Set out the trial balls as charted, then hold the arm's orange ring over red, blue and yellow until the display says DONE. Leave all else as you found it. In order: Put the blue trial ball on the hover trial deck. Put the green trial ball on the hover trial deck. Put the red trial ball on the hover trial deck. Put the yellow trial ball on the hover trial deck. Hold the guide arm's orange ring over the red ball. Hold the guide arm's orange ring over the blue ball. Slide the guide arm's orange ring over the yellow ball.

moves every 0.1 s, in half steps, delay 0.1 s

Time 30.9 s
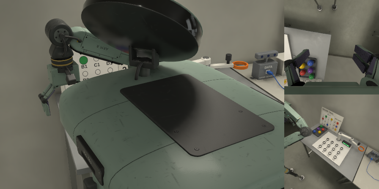C527 R437638505500600500412500453120e512621531

hold
B500499500
B500496500
B501492500
B501487500
B501483500
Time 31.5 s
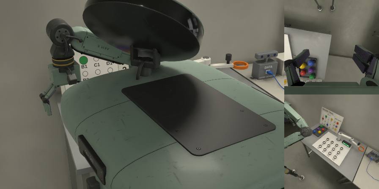C527 R439638506500600500412500453120e514621532

B501480500
B502476500
B502472501
B502469501
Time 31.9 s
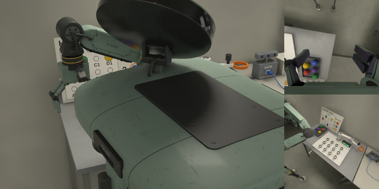C527 R446638511500600500412500453120e521621537

B502467500
B503464500
B503462500
B503460501
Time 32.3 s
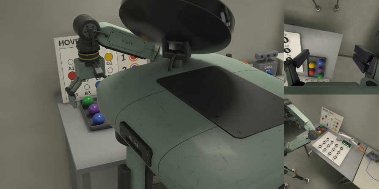C527 R458638518500600500412500453120e532621544

B503457501
B503455500
B503454500
B504454500
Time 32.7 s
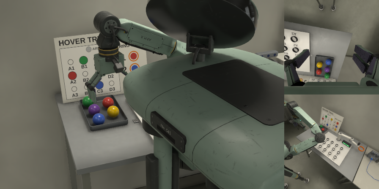C527 R472638527500600500412500453120e547621554

B504455501
B503455501
B503455501
B503456500
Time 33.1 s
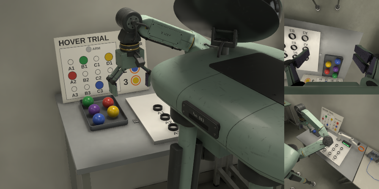C527 R488639538500600500412500452120e563621564

B503457500
B503459500
B503461500
B503463500
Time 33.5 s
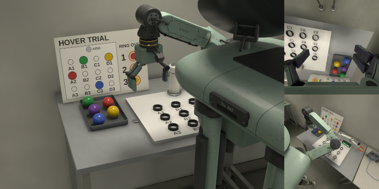C527 R504638547500600500412500452120e579621574

B502466501
B502468501
B502472500
B502476500
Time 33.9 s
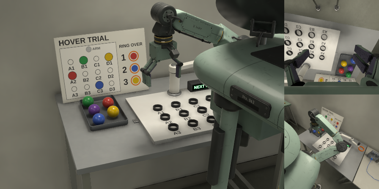C527 R516638555500600500412500452120e591621582

B502479500
B501483500
B501487500
B501491500
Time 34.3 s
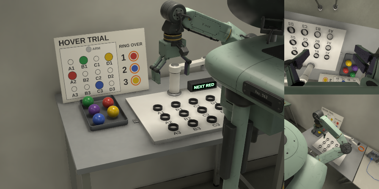C527 R524638560500600500412500452120e599621587

B500495500
hold
hold
hold
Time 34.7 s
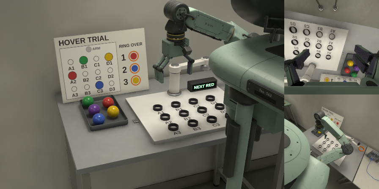C527 R526638562500600500412500452120e601621588

hold
hold
R482508503500508498460e499480492
R465518508502518498460e489470489
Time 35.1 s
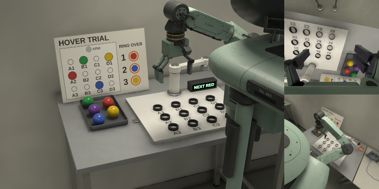C527 R526638561500600500412500452120e601621588

R449524514502528496460
R439526516502534496460
R439526516502536496460
R441526514502538496465
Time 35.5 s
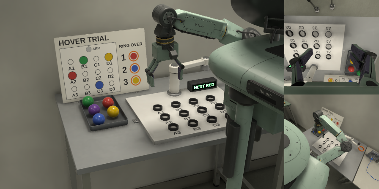C527 R516643564503600501405503469102e595614586

R443524514502538496500
R445524514502538496500
R449522514502536498500e452494501
R449522514502538496500e450502503
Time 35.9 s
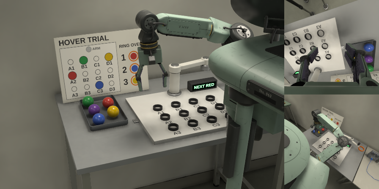C527 R504648567508600500400508496079e585610585

R449522512500538496500e446514508
R449522512500538496500e445522510
R451522511500536496500e448516508
R451522511498536496500
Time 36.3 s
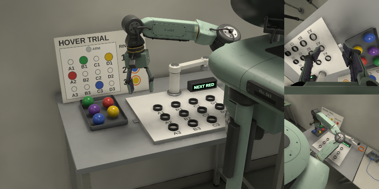C527 R493653569511599497403511523067e573612586

R451520511498536496500
R451522511498538496500
R451522511498536496500
R451522511498536496500
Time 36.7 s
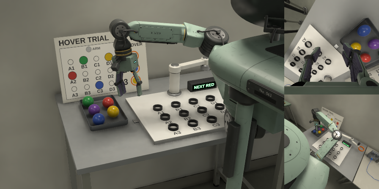C527 R483657572514599492414516548067e563613586

R451522511498536496500
R449522512498538498500
R447524514498538498500
R445524514496536498500
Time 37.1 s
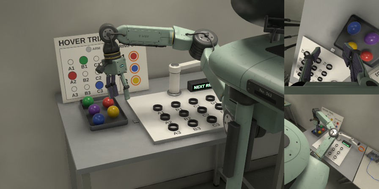C527 R472662574514598486430520569067e553616585

R443528512496536498500
R441530512496538498500
R439534512496538498500
R439536512496534498500
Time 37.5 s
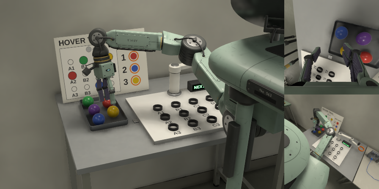C527 R460668577512597479452524584067e542620583

R453532509498522500500
R468528504500512500500
R486516501
R494508500
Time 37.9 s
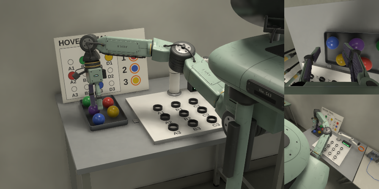C527 R450674579509596475468527591067e533626580

hold
hold
hold
R500518496
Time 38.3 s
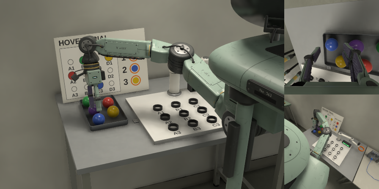C527 R450675579509597475468526591067e533627580

R499538492500498502500
R501552490
R505550490500500500490
R503538490
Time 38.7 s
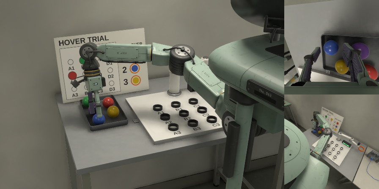C527 R450683577508597476467526591067e534629582

R502524494500500500460
R500514496500500502460
R502508500500500500460
R500506500500500500490
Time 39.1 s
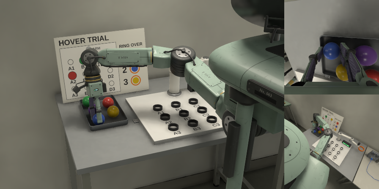C527 R450688576508597476467525591049e535631583

R500506500500500500490
R500504500500500500490
R500502500500500500490
R500488500
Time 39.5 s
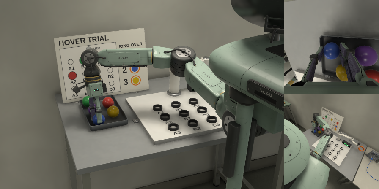C527 R450688576508597476467526591047e535631583

R500472500
R500448500
R502438500
R500444500
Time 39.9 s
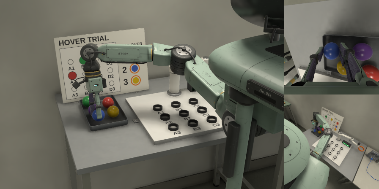C527 R450680576508597476467525591046e535629582

R500464498
R500482498
hold
hold
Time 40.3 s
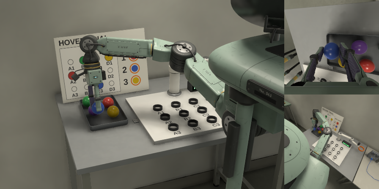C527 R450674576508597476467525591046e535625581

R500500500
R502498502
R518492503
R540486501502500500500e543476513
R568484501504500502500
R592484502504500502500
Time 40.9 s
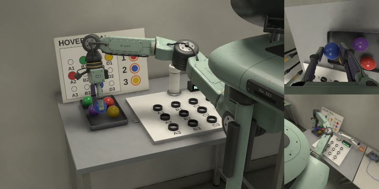C527 R454673576508597476467525591046e539623582

R608490501504500502500e613494536
R614492498504502500500e614500530
R612496498506502500500e612498520
R612496498506500500500e610514518
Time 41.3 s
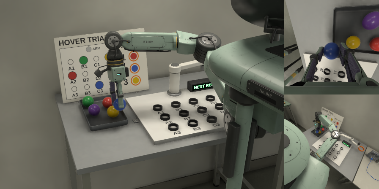C527 R475670576506598481467520592046e562620589

R614498498506500500500e611520512
R614500500506500502500
R616500498506500502500
R614500498506500500500
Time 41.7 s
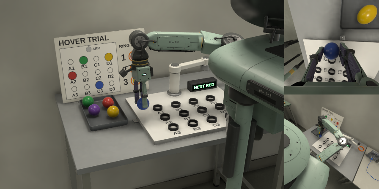C527 R499670576504599486468514594046e586621591

R614504498506500500500
R614506498508500501500
R612506498508500501500
R612508498506500500500e614510444
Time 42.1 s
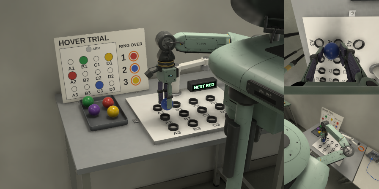C527 R523671575502600492468508594046e611623585

R612510498504500500500e612514434
R614512496506500500500
R610518496506500500500
R606524499504500500500e598532411
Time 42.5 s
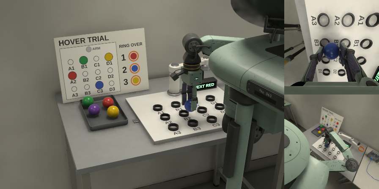C527 R546673575501600497468503595046e635627572

R584530500502500500500e576510413
R560534500502500500500
R528532498
R508524499500500500520
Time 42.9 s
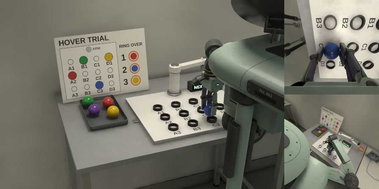C527 R564679575500600500468500595046e651632556

R500512500
R500504500
hold
hold
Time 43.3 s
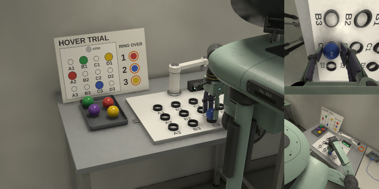C527 R565683575500600500468500595057e653635555

hold
hold
hold
R498484502
R494466502
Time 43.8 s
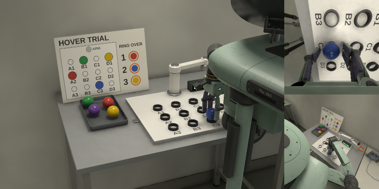C527 R566683575500600500468500595067e653635555

R472462508502500500500
R447466516
R421474521502500500500
R408480526504500502500
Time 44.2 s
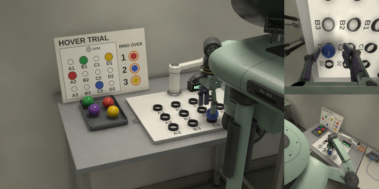C527 R560676576500600501468499595067e647629560

R396484529506500502500
R394488531506500504500
R396492529506500504500e407498569
R394494529508500503500e402506567
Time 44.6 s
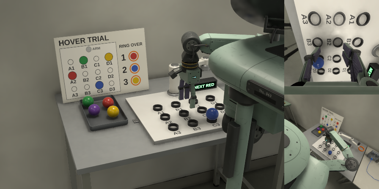C527 R539672582500600503468497595067e629620574

R392496530508500503500
R396496531508500503500e403504545
R396498531508500503500e401520545
R396502531508500503500e402514535
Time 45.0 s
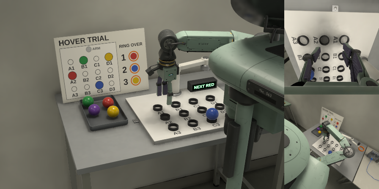C527 R517671588498600508468492594067e608621586

R394500531508500503500e401500523
R394500531508500505500
R396502531508500505500
R396502531508500503500
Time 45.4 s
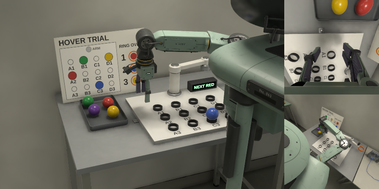C527 R495671594496599513468487594067e586622591

R394502531508500503500
R394504531508500503500
R396506531508500503500
R398506533508500503500
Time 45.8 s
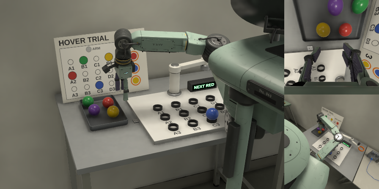C527 R472671600495598517468482593067e565622590

R396508533508500505500
R396510533508500503500
R404512533508500503500
R414514530
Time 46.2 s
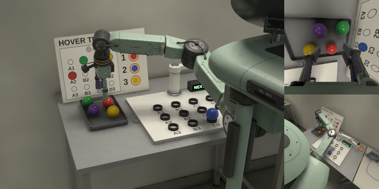C527 R451672607494597522469477592067e544625585

R435516523
R459514515504500502500
R481510511
R494506506
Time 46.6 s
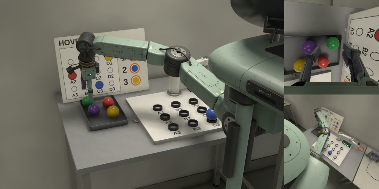C527 R436675611493597524469475592067e528629578

hold
hold
hold
R498518506500498502500
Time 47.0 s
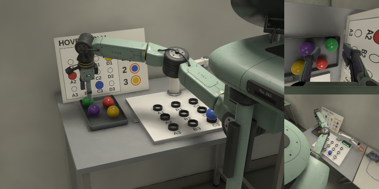C527 R436676612492597525469474591067e528630578

R497536510
R497550512
R497548510498500500490
R497536510
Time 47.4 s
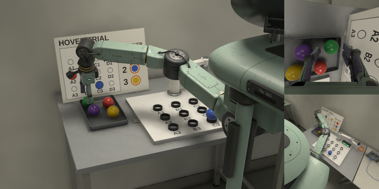C527 R435682613491597525469474591067e528633579

R499526508500500500460
R498512504502500500460
R500506500500500500460
R500502500500500500490
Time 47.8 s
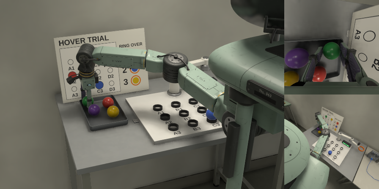C527 R435688615491597524469474591050e528636579

R500502500500500500490
R500502500500500500490
R500498500500500500490
R500486500500500500490
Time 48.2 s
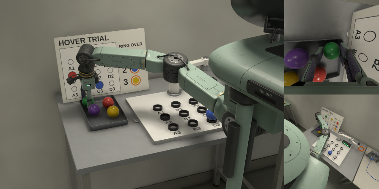C527 R435688615491597525469474591047e528636580

R500468500
R500446500
R500438500
R500448500
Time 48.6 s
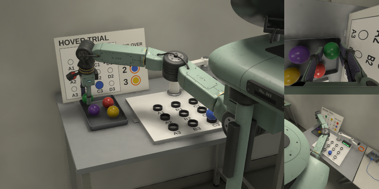C527 R435682615491597525469474591046e527633578

R500462500
R500480500
hold
hold
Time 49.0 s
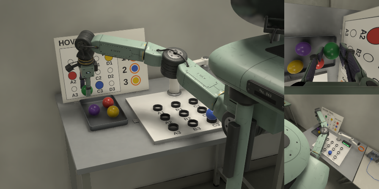C527 R435674615491597524469474591046e526630576

hold
R516492497
R538486493498500500500
R566482493494500500500
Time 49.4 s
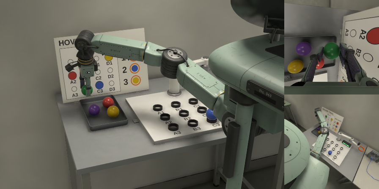C527 R435673615492597525469474591046e527629577

R588486492492500499500
R604490491492500497500
R608494491490500495500
R608498491490500495500
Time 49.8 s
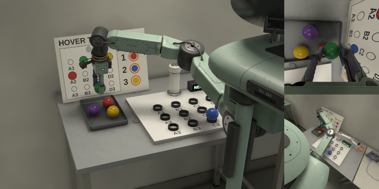C527 R452670613492597522468477592046e546625586

R608500493490500495500
R608500493490500497500
R612500492488500495500
R610502490488500495500
